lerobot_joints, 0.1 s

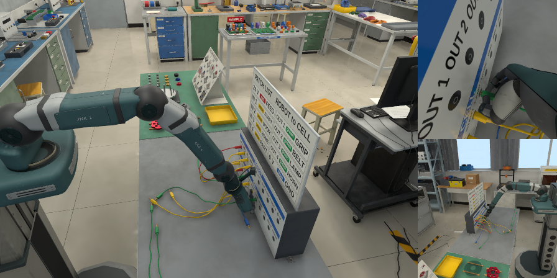R joints 9 78 71 4 113, 744 -87 64, 66 45 -60, -12 -72 -68, 2, tips 17 35 106, 19 58 108, 7 45 62. Torso joints 822. Base. Camera 334 -722 889, 27 77 -58, 95 -32 1
{"j1.pos": 9.4, "j2.pos": 77.6, "j3.pos": 70.7, "j4.pos": 4.1, "j5.pos": 113.1, "grip.pos": 2, "thumb_x.pos": 16.9, "thumb_y.pos": 35.2, "thumb_z.pos": 105.6, "index_x.pos": 19.0, "index_y.pos": 58.2, "index_z.pos": 108.4, "middle_x.pos": 6.6, "middle_y.pos": 45.4, "middle_z.pos": 62.4, "t1.pos": 821.9, "forward.pos": 0.0, "left.pos": 0.0, "turn_left.pos": 0.0}

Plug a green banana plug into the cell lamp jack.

{"j1.pos": 9.4, "j2.pos": 78.3, "j3.pos": 68.9, "j4.pos": 4.8, "j5.pos": 113.0, "grip.pos": 0, "thumb_x.pos": 20.0, "thumb_y.pos": 50.8, "thumb_z.pos": 97.0, "index_x.pos": 22.2, "index_y.pos": 41.2, "index_z.pos": 97.3, "middle_x.pos": 6.6, "middle_y.pos": 45.5, "middle_z.pos": 62.4, "t1.pos": 822.0, "forward.pos": 0.2, "left.pos": 0.0, "turn_left.pos": 0.0}
